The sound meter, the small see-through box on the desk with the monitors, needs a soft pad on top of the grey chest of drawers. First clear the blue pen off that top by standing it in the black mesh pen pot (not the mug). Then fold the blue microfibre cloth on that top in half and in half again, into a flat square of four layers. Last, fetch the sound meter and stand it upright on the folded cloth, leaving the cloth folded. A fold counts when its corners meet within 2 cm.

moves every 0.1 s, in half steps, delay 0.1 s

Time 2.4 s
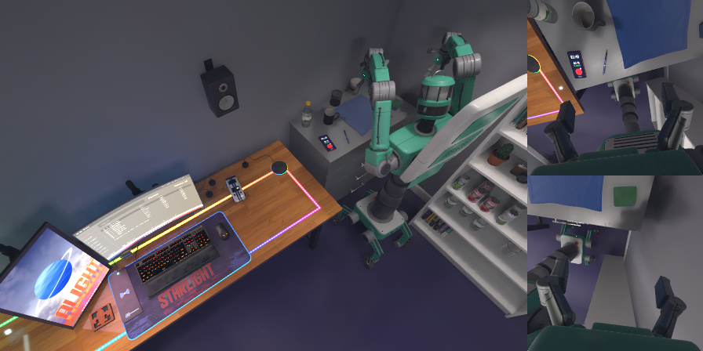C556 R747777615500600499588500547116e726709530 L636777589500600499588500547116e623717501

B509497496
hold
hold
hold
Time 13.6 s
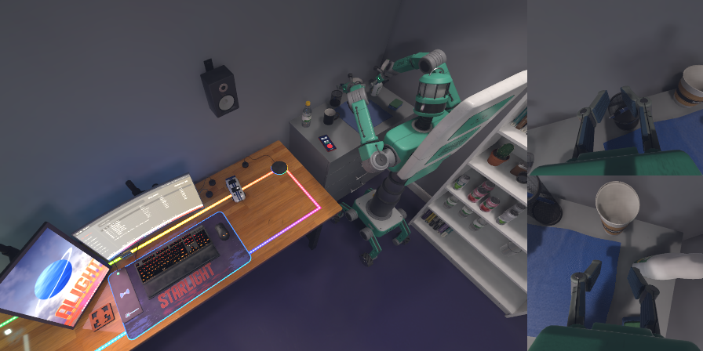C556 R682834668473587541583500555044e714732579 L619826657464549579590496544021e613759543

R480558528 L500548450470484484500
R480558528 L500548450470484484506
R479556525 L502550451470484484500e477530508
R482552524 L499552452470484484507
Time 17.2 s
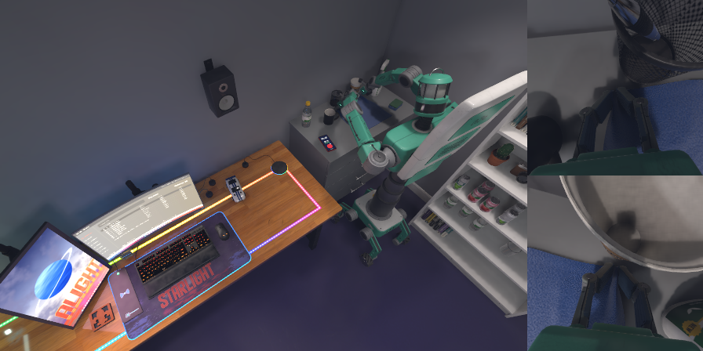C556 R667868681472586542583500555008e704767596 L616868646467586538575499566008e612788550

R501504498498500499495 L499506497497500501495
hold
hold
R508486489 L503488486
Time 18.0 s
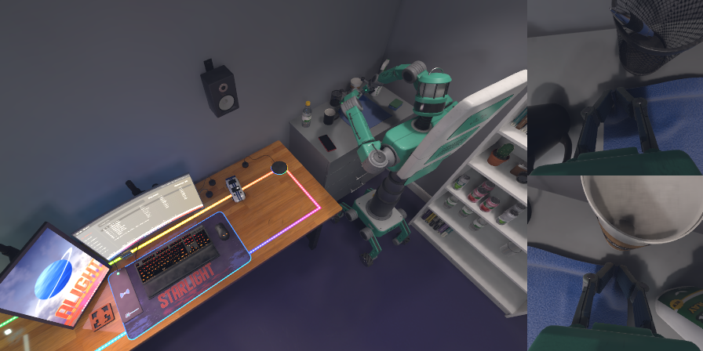C556 R670860677472587542583500555005e706758594 L620860641467587538575500566006e611779549

R548430424 L545430422e491422475
R552448417 L549448415498500499490e499426472
R557464412 L553462411e507436474
R560482410 L556480405e514448478
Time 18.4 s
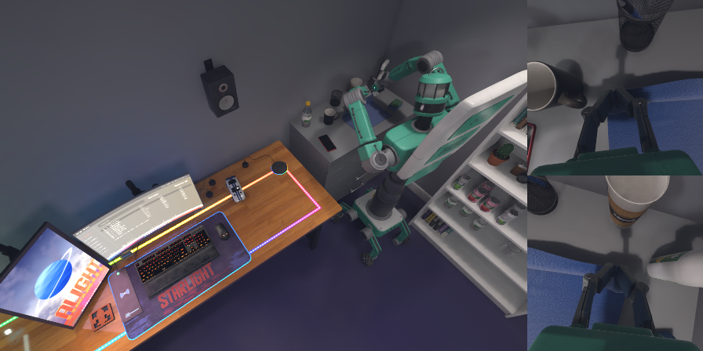C556 R680847661472586542583500555005e716739587 L629848626468587538575499566006e609759542

R561500408 L556498405e520460484
R560522410 L555520407e528474490
R558538415 L551538411e534490500
R550558425 L546558420497498501500e523518512
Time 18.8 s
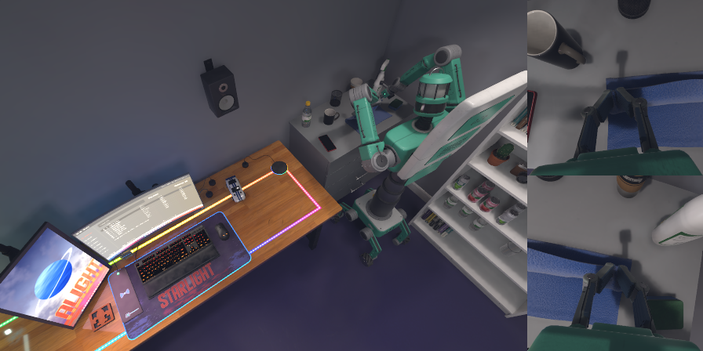C556 R693849643472586542583500555005e736729587 L641849607468587538575499566005e613749538

R542566436 L536566433e507542524
R530564453 L525564450e495552527
R522548469501500498510 L515548465500500500510e489550524
R516526484501502498506 L502526476500500500506e488534514
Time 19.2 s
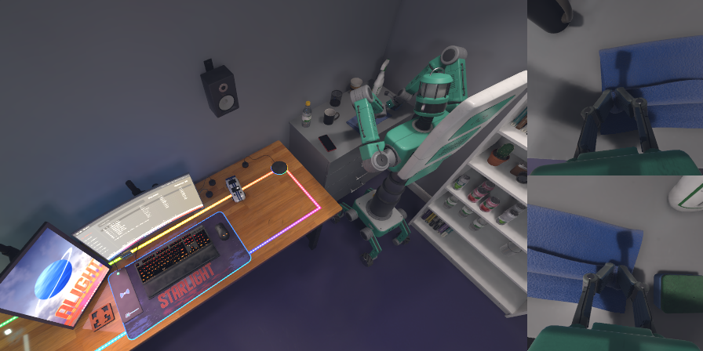C556 R701862632472587541583500555005e752738597 L649862596467587537575500566005e616754541

R514506496501502498529 L491506484499500502529e488514505
R515496506 L483496486
R515492510500500500532 L482490488500500500531
R506482515500500500500 L482480499
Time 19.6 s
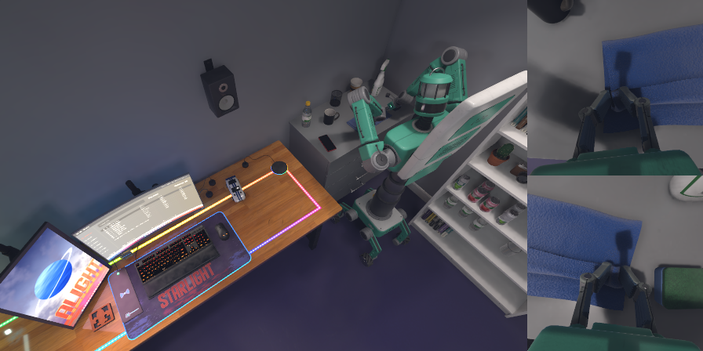C556 R704864632473587542584500555015e755741600 L648864592467587537575501566012e614757542

R490472518 L487472516
R457480516 L499480543
R437496511 L513498560
R449518497498500499500 L522518544498500499500
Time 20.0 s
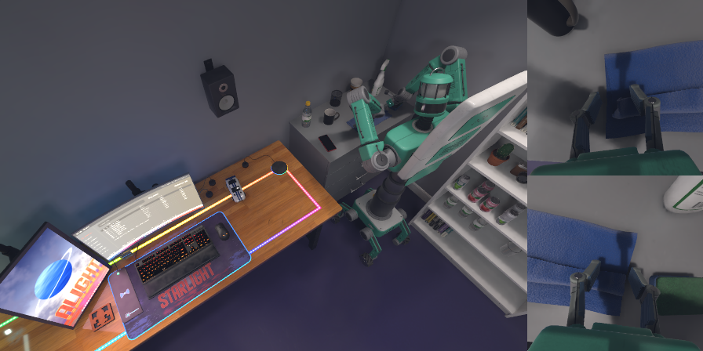C556 R699860635473587542583500555046e752738597 L646860598467587537575500566047e612755541

R479528480496500498500 L527528510496504498500e515538518
R514520458491500495500 L532520470494508494500e500520509
R536506442489500492500 L536506442490512490500e487502500
R543496437485500490500 L536496431486514488500e482492495
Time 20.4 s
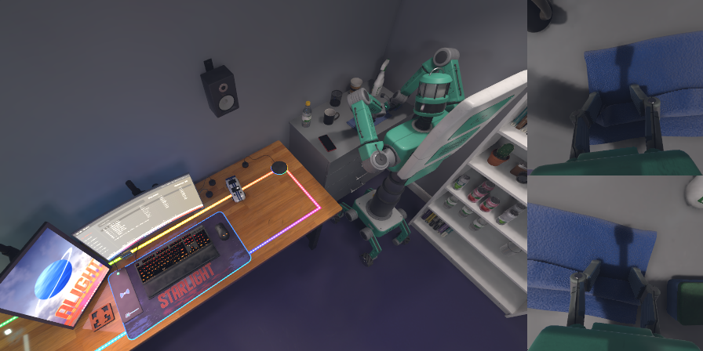C556 R697865631475589538584500555046e744740598 L652865599470589535577501563047e615761544

R543498437485500490500 L533498431485516490500e481494494
R542502452489500492500 L519502440489512492500e481500497
R541504470491500495500 L505506448492508493500
R540498494495500497500 L488500459
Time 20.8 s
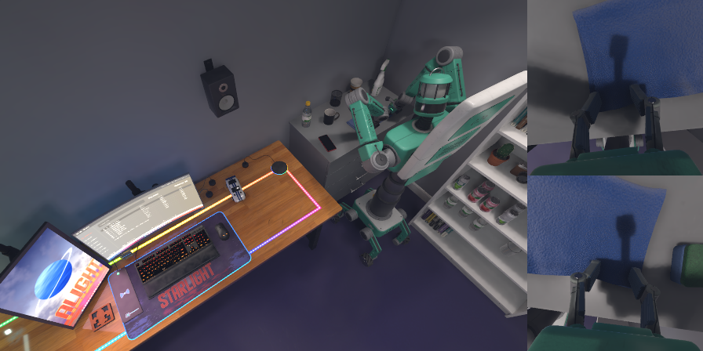C556 R706866620481593530584499555046e744735594 L658866586480593529583501556047e611759543

R536486508 L476486469
R527456508496500498500 L477454476498500499500
R518430501494500494497 L485424481495500497500e462460470
R511424497485500490500 L490408476485500490500e444466465
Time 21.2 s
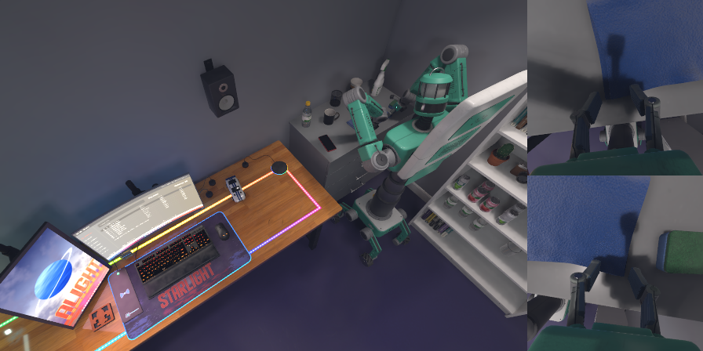C556 R713861621482594527583500555046e747731591 L655860580482594528584500555047e607755539

R506436497477500483500 L488408471475498484497e430482466
R502448501472500480500e329502412 L489414474469500481500e429496471
R501458503470500479500e364524440 L491424475468500480500e437508477
R504468500475500484500e420528472 L496440477473500483500e454512484
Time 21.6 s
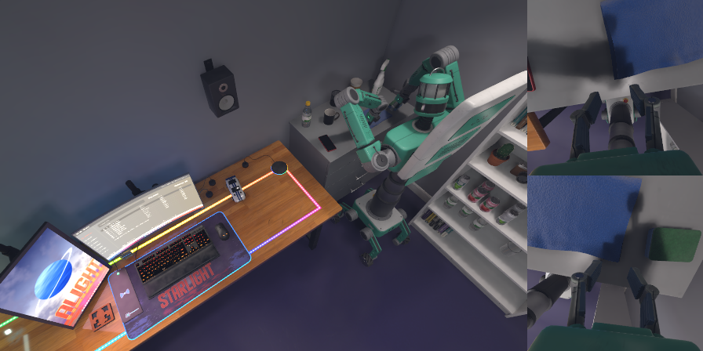C556 R714848621493599512583500555043e721722570 L653842575492599512584500555047e594749532

R507478499480500487500e459522491 L500456484479500489500e471512491
R507488499e479514500 L503474490e486508497
Re489508503
R502498496
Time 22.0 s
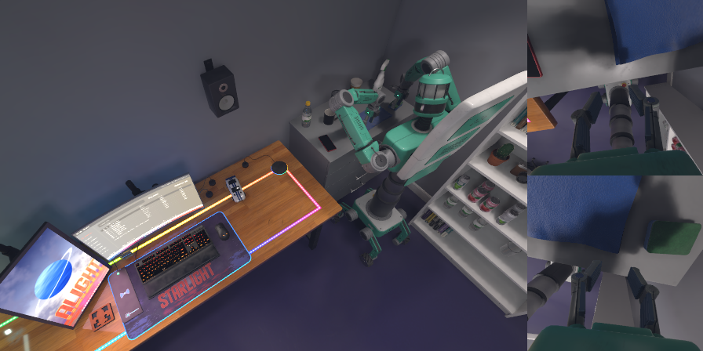C556 R715845622500600500583500555043e711726566 L652835572500600500584500555044e587750529

hold
R499496497
hold
hold
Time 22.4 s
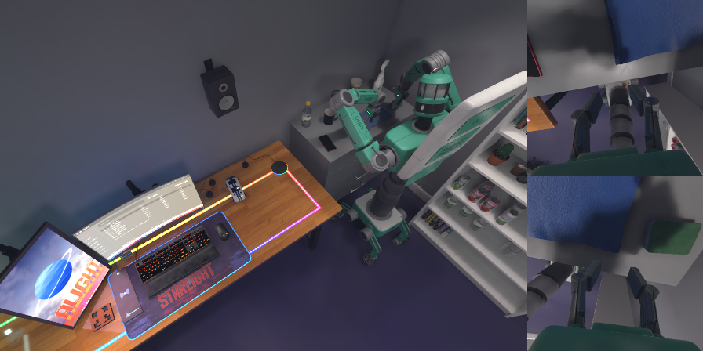C556 R715845622500600500583500555043e710726566 L652835573499600500584501555044e587750529

hold
hold
hold
R500494496
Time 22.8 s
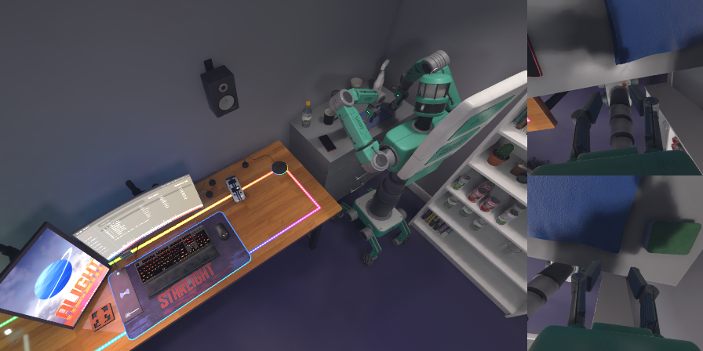C556 R715845622500600500583500555043e710726566 L652835573499600500584501555044e587750529

hold
hold
hold
R496500500e502506513 L482496490503502499503
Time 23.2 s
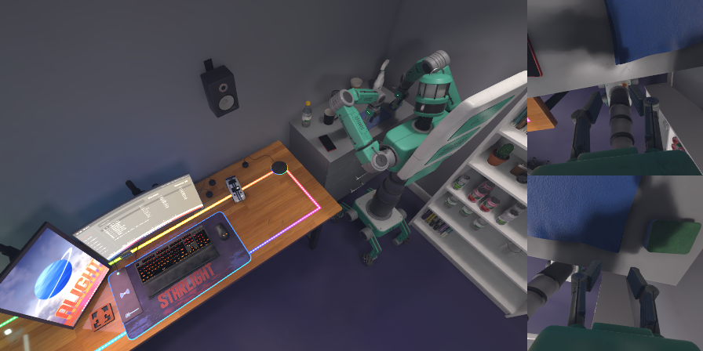C556 R715844621500600500583500555043e710726565 L652835573499600500584501555044e587750529

R493504505497500501500e507506520 L462492482506504501508
R488508509e511510526 L437486470510506503500
R486510513499500502500e510512528 L420484463511510504514
R484512516501500503500 L406482456513512505500
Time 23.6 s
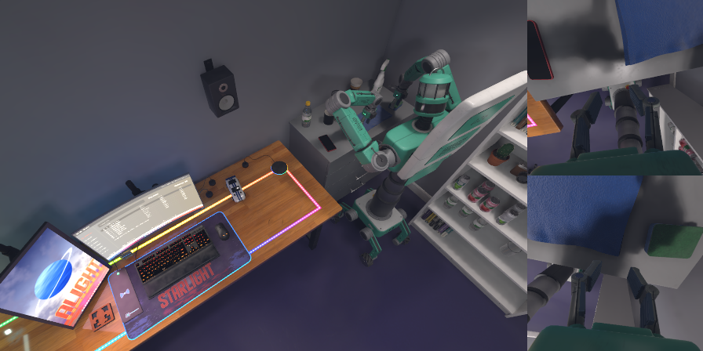C556 R714846623500600499583501555043e712726568 L644833569498600505585499552053e581748524

R483514518498500504500 L398480453515512506506e420488413
R480520521498500504500 L396480453517512507500e418498403
R477522526498500504500 L394480452517514507506e419508394
R476526528497500505500 L396480453516514509500e423516390
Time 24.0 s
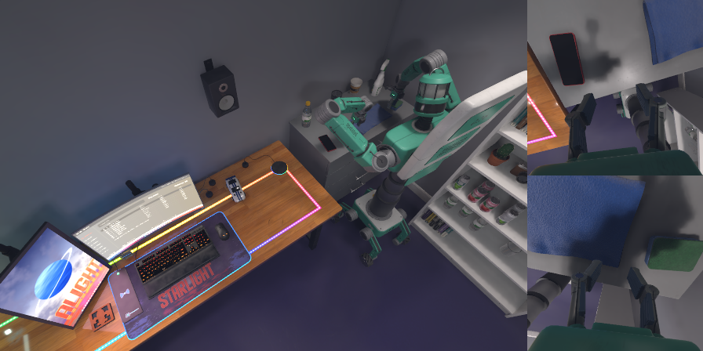C556 R710851628498600498583503555043e712730574 L623830559495599516590497544067e565745505

R478528529497500505500 L396480453514514508506e427526383
R481532526497498505500 L398480453514512508500e433538377
R483532523 L398480453517512507506
R489532517501500503500 L399480452517512507500
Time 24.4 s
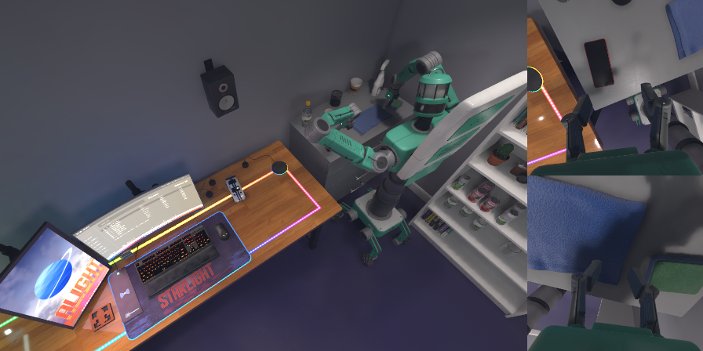C556 R705857634494600495583508556043e712736581 L602826549493596528594496534080e550750480

R492532511501500503500 L399480452516514509506
R497530505 L398480453514514508500
R502528501 L397480455514512508506
R503522499 L403480456514510508500
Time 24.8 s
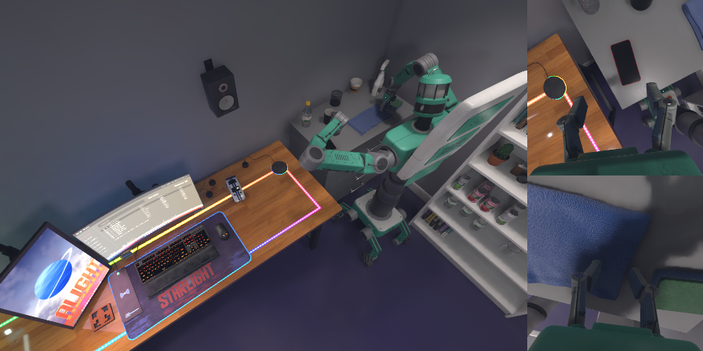C556 R703864636493600495583509556043e712742587 L581823540493591540597497524092e541766449

R503518499 L413480459514510508500
R504516500 L430484469511508506500
R504512500 L450488479506506506500
R503508499500500500497 L474492488503502504500
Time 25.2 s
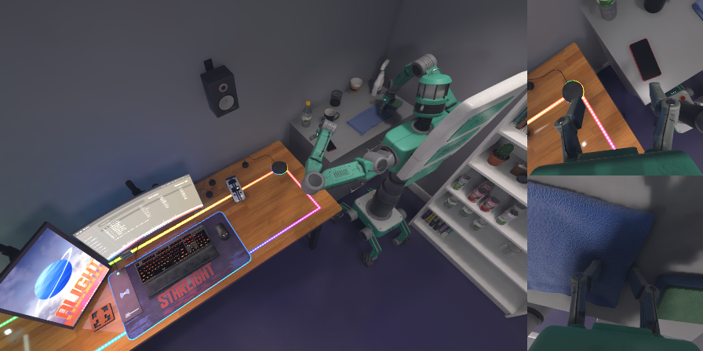C556 R703868636493600495583508556043e712745589 L564820532493587549599498517094e542788428

R503504499500500500508 L493494496501500503503
L502496501499500502503
L504496502499500502503
hold
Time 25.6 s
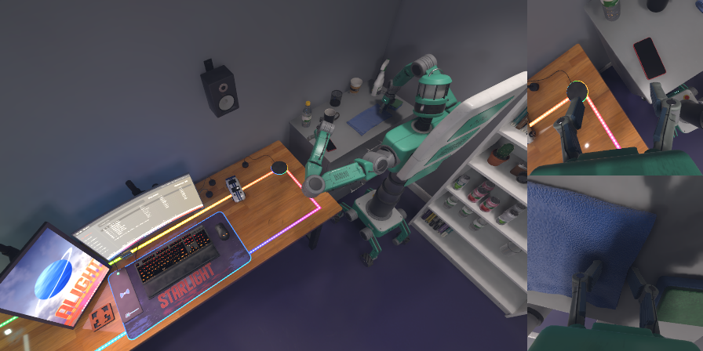C556 R703868636493600495582509556041e712745590 L562820531492587549599500516097e543792425

hold
hold
hold
hold
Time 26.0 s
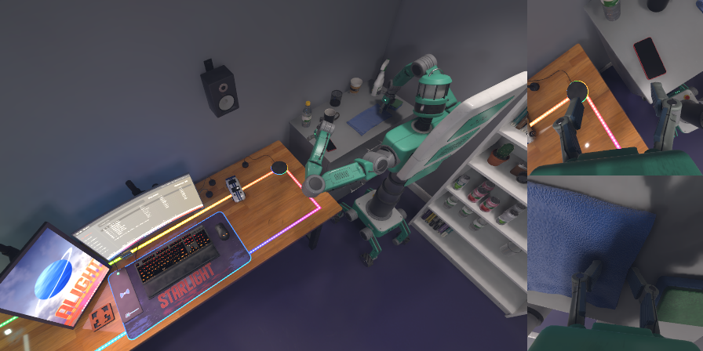C556 R703868636493600495582509556042e712745590 L562820531492587549599500516097e542791426

hold
hold
hold
L505496503
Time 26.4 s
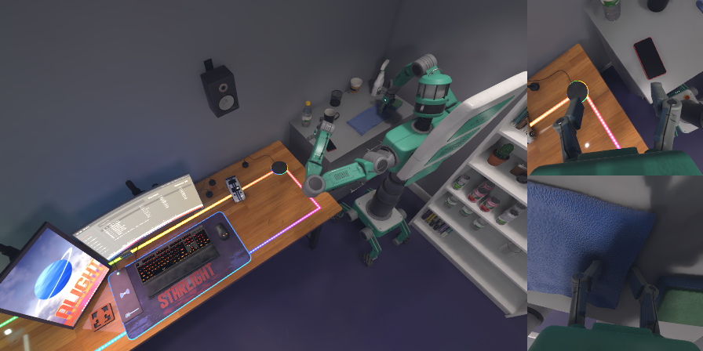C556 R703868636493600495582509556042e712745590 L562820531492587549599500516097e542791426

hold
hold
hold
hold
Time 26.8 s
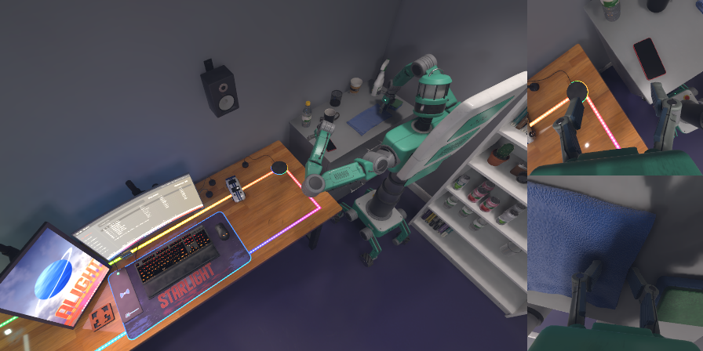C556 R703868636493600495582509556042e712745590 L562820531492587549599500516097e542791426

hold
R503504499500502500490
R501506498500502500490
R499506497501500498490
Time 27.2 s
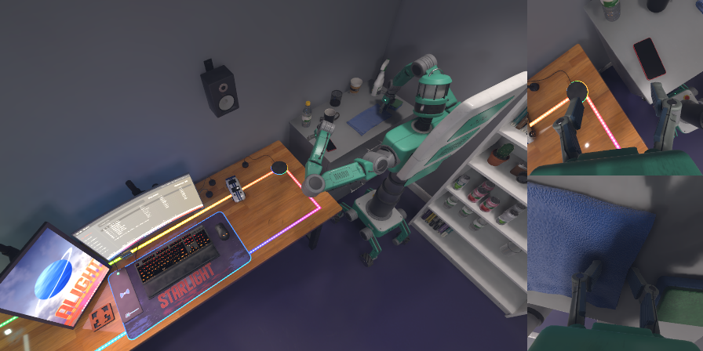C556 R703868636492600495583509555041e712745590 L562820531492587549599500516097e542791426

R497506494501500498490
R498504495501500498490
R498504495498500499490
R498504495498500499490
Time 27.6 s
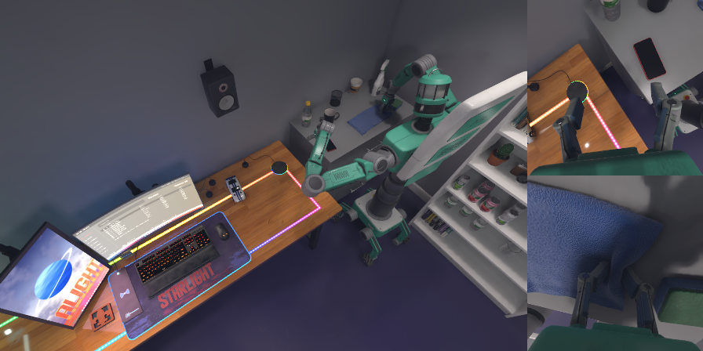C556 R701868635493600495583509556019e712745589 L562820531492587549599500516097e542791426

R498506495501500498490
R498504495501500498493
R497504494500500500494
R498504495500500500495
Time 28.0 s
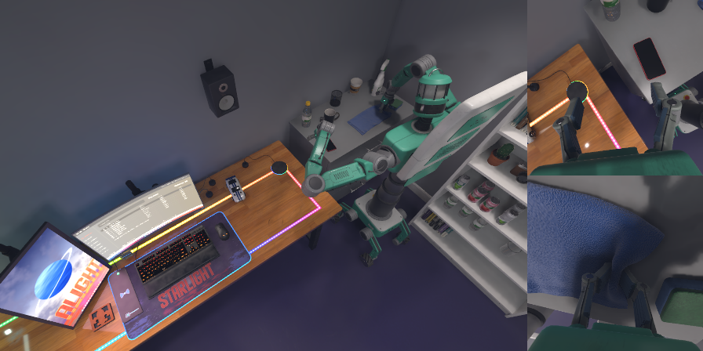C556 R700868634493600495583509556008e711745589 L562820531492587549599500516097e542791426

R500504496
hold
hold
Re502504505
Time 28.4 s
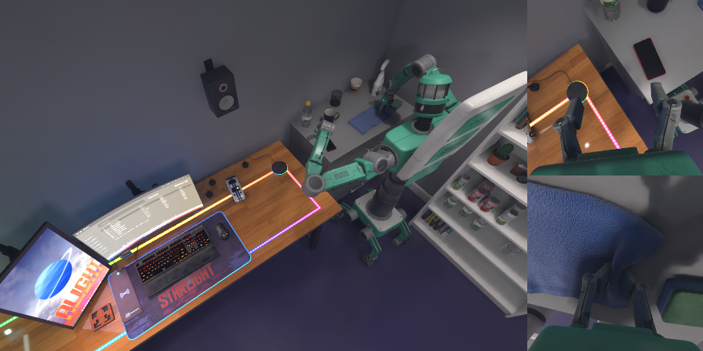C556 R700868634493600495582509556008e711745588 L562820531492587549599500516097e542791426

Re524500515
Re541498525
Re547500526
Re547502526
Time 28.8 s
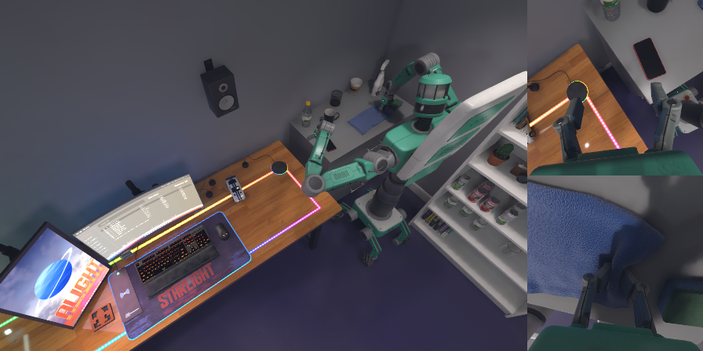C556 R700868634493600495582509556008e716744591 L562820531492587549599500516097e542791426

R502504496e546504525
Re544506524
Re542510523
Re542512523
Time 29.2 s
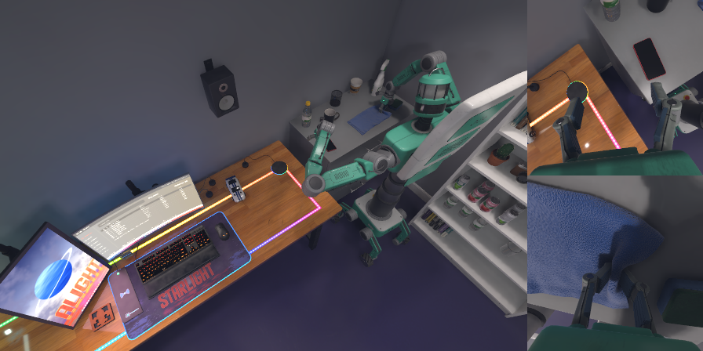C556 R700868634493600495582509556008e727743596 L562820531492587549599500516097e542791426

Re544514524
Re544516524
Re544520524
Re547522523
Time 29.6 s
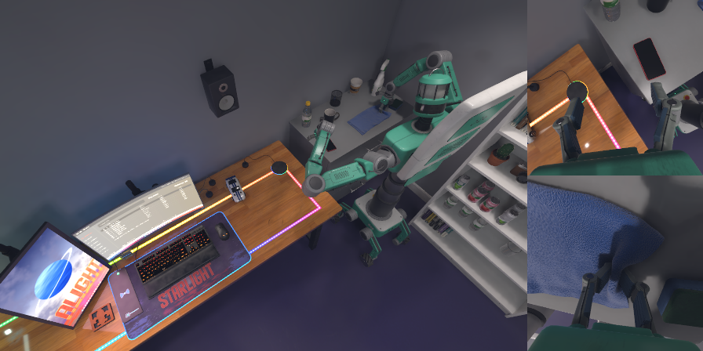C556 R700868634493600495582509556008e737744600 L562820531492587549599500516097e542791426

Re548526524
Re550532525
Re553536524
Re553540524
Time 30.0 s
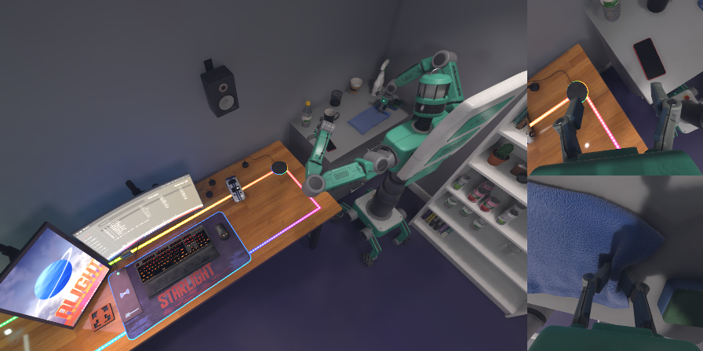C556 R700868634493600495582509556008e747748604 L562820531492587549599500516097e542791426

Re554544522
R504506497e556550523
Re557558522
Re555562521
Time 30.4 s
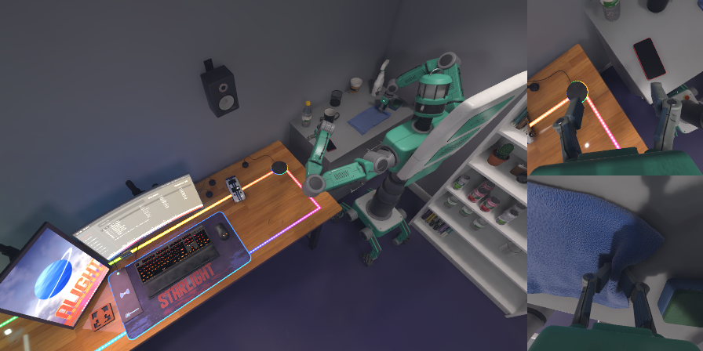C556 R700868634493600495582509556008e760756609 L562820531492587549599500516097e542791426

Re551570519
Re546570516
Re543574512
R502504496e535572510
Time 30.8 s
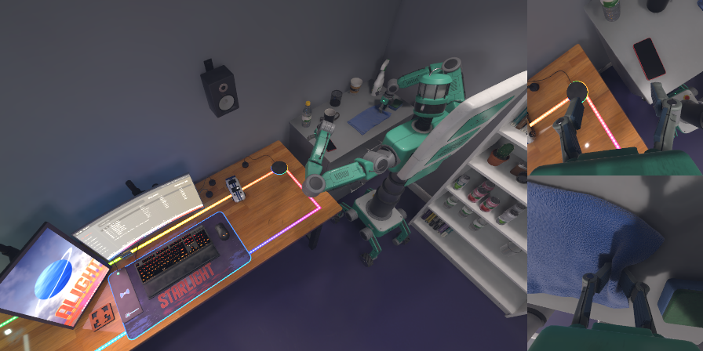C556 R700868634493600495582509556008e771768612 L562820531492587549599500516097e542791426

R496490491503500495500e508536507
R484472484507500488500e477498505
R464450474512500482500
R448434462515500476500
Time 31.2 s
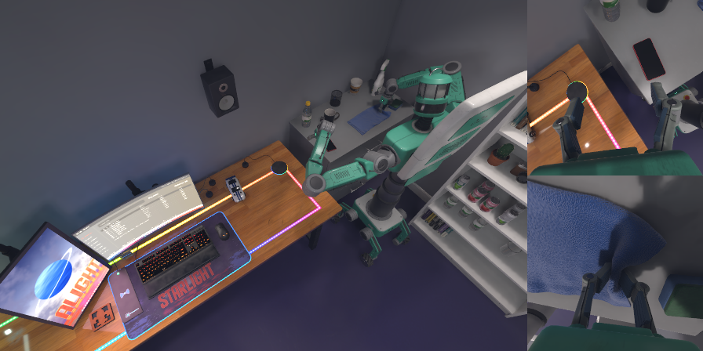C556 R697865632498600498583503556008e775776613 L562820532492587549599500516097e542791426

R434432455516500475500
R427442449516500475500e384450491
R422456446516500475500e375464487
R419468444515500476500e367474480
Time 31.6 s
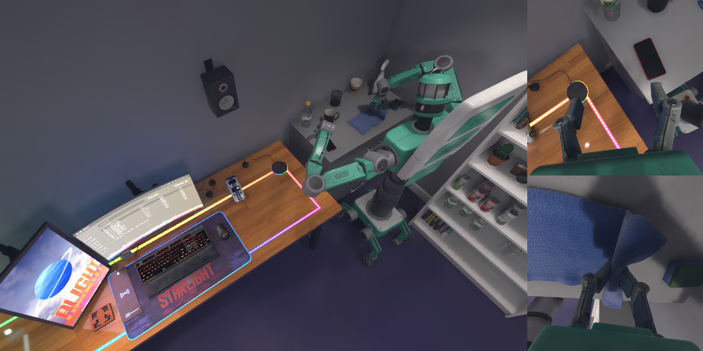C556 R684853623515598510582482555008e756764612 L562820531492587549599500516097e542791426

R417484443515500476500e360484472
R418496442515500476500e358498464
R420514443515500476500e356516458
R420526445516500475500e359532450
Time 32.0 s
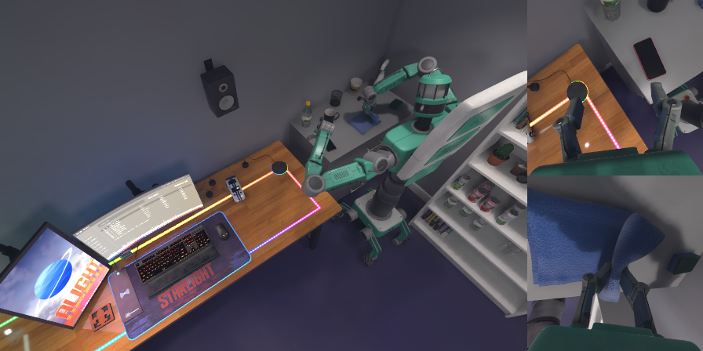C556 R668850612529594519578465553008e728760606 L562820531492587549599500516097e542791426

R427542449518498476500e361550445
R436554454518498476500
R454552463516500479500
R470542475511500483510
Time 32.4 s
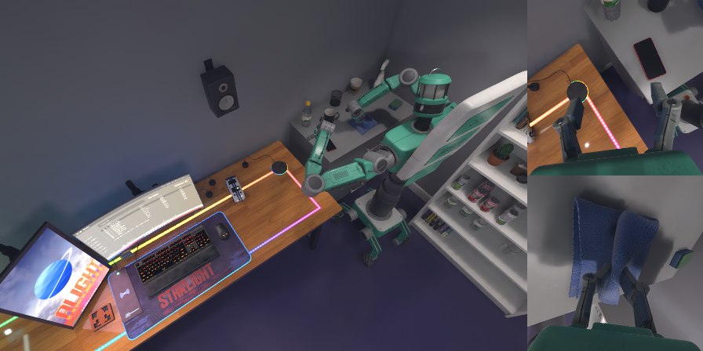C556 R651860600547583531568444547008e701769595 L562820531492587549599500516097e542791426

R486522488507500492500
R497506496504498497516
R501496498
R497494496499500502517
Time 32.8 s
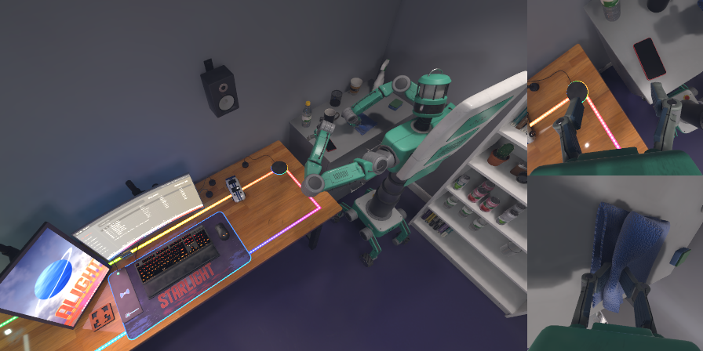C556 R648864598552578534565438544017e692775589 L562820531492587549599500516097e542790426

R484492487495500509500
R469490477489500517500e501504503
R459488471486500522500e504502505
R455486469485500524500e504502505
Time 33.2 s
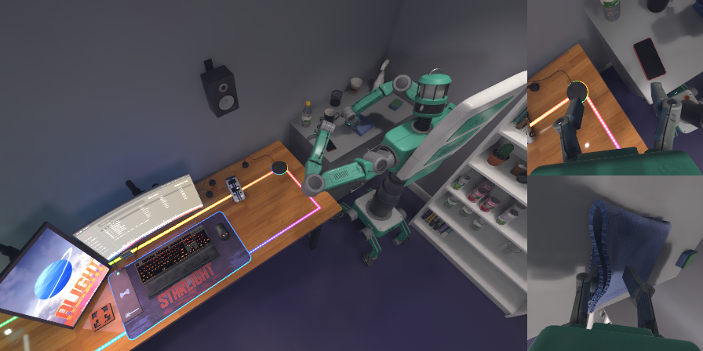C556 R644863596547582531568443547028e692774589 L562820531492587549599500516097e542790426

R461468472486498522500e509490505
R470446479487496520506e519476508
R494426490489490517500e535458515
R522420498488484514521e555448525
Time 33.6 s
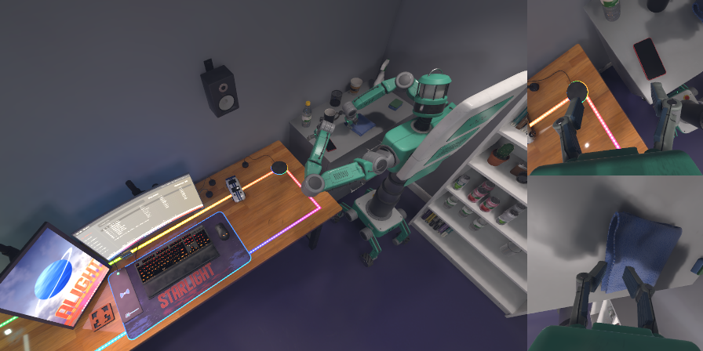C556 R636856590532592522575461554028e694772590 L562820531492587549599500516097e542791426

R553428506486476513500e579448539
R579440513485470510515e599454547
R593454517484466509500e611464547
R597458519484466509517e618476543
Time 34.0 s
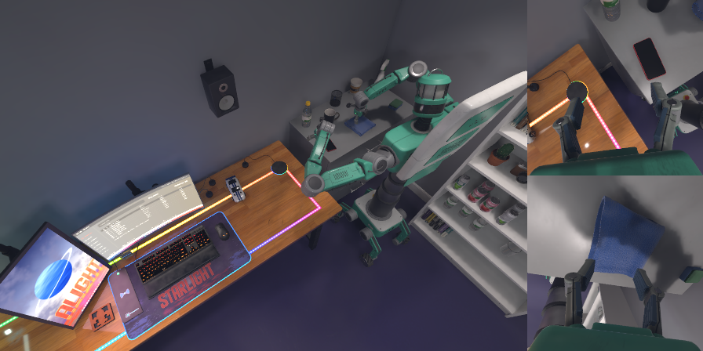C556 R647842592521596518566473570064e711760598 L562820531492587549599500516097e542791426

R597462519485466508500e620486538
R595462518486466508518e621494532
R595462518485466508500e624498524
R595462518485466508517e625508518
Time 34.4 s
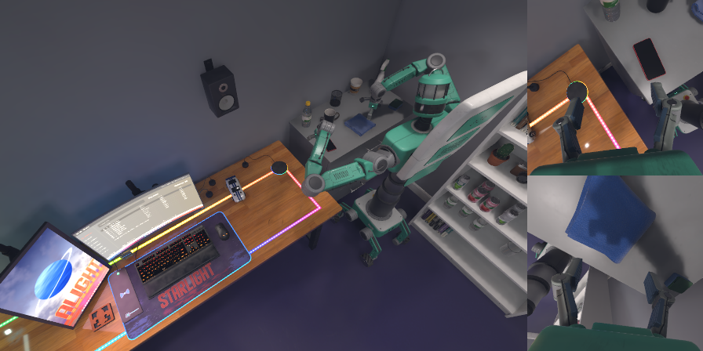C556 R666834596510599512548485586094e737756607 L562820531492587549599500516097e542791426

R595462518485466508500e625512509
R594464515486468508510e620516501
R579468513488474505500e598516496
R561476510491480504500
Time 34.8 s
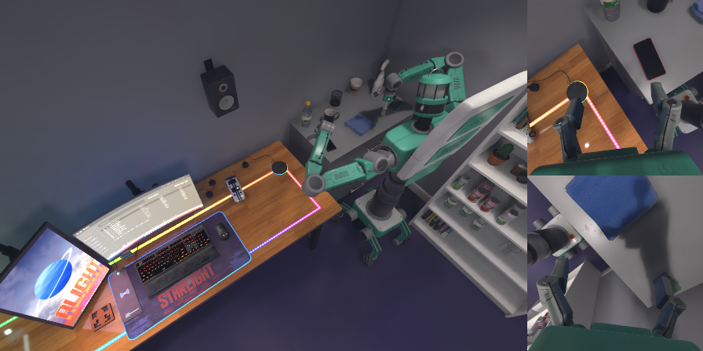C556 R685827599501600503527497596116e764758609 L562820531492587549599500516097e542791426

R534488505495488502500
hold
hold
hold
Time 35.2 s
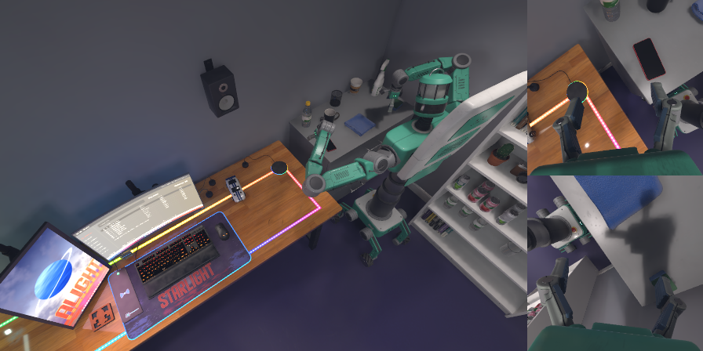C556 R690825601500600500520500598116e774760608 L562820531492587549599500516097e542791426

hold
hold
R504498500
R506498501
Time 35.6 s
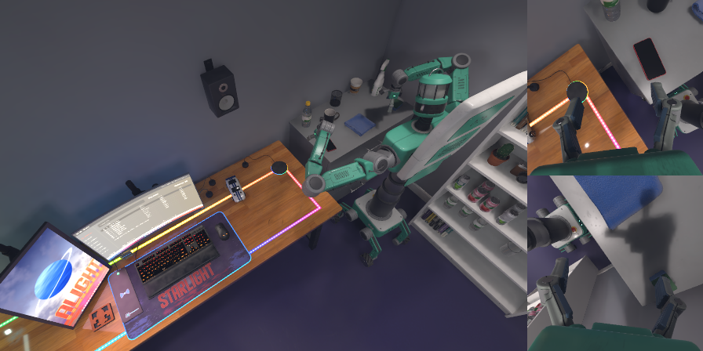C556 R690825601500600500520500598116e774759608 L562820531492587549599500516097e542791426

R506498501
hold
hold
R482504499502504501488
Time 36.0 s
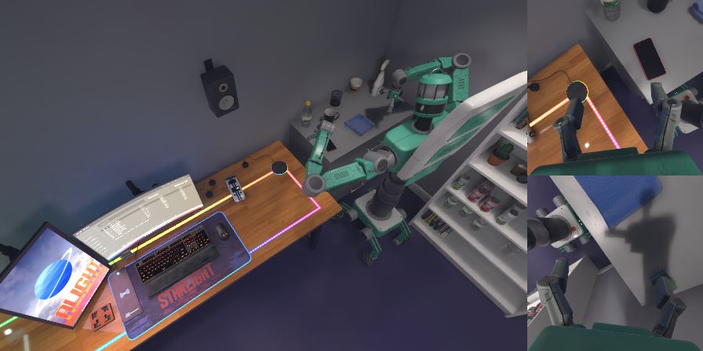C556 R691825601500600500520500598116e775760608 L562820531492587549599500516097e542791426

R457512499503510504463
R428522499503518506500e426504514
R409530500502524508460e410508515
R398534499504526509460e403508511
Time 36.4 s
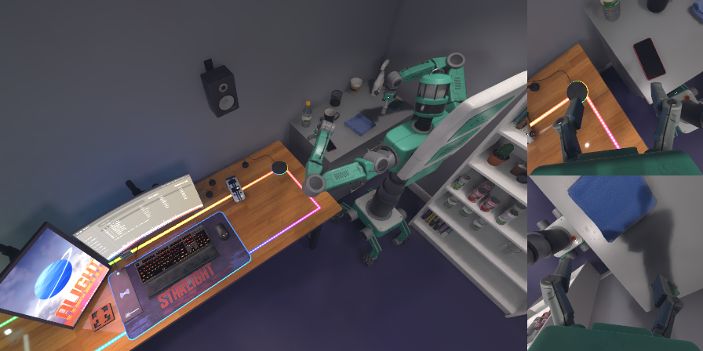C556 R682828601499600501527499596111e766759610 L562820531492587549599500516097e542791426

R398532499506526510460e401508506
R396532498506526510460e402512501
R395532500506526510460e400516496
R395534500506526510475e400520491
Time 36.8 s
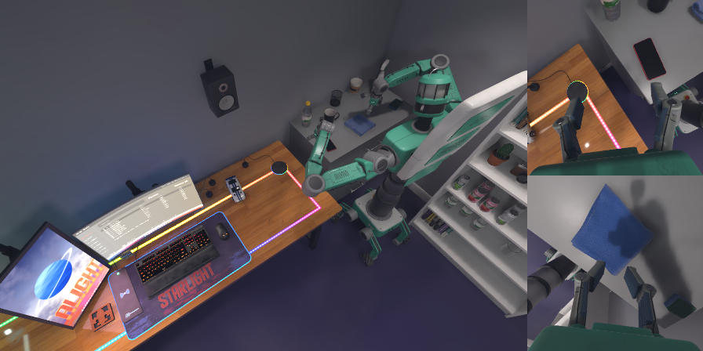C556 R658836601493600505546499589023e746761610 L562820531492587549599500516097e542791426

R395532500507526513482e401520485
R396534498507526513500e401526480
R398536499506526510500e403534477
R410544501504522509500
